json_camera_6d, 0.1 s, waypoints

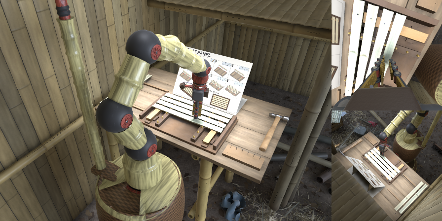R 157 19 1353, 0 75 66, -22 64 -73, 13. Base. Camera 1713, -2 -80 -61
{"arm": {"position": [0.157, 0.019, 1.353], "rotation": [0.975, 0.146, -0.169, -0.223, 0.641, -0.734], "gripper": 0.013}, "base": [0.000, 0.000, 0.000]}

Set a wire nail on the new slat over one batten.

{"arm": {"position": [0.197, 0.038, 1.327], "rotation": [1.000, -0.010, 0.013, 0.016, 0.684, -0.729], "gripper": 0.011}, "base": [0.000, 0.000, 0.000]}
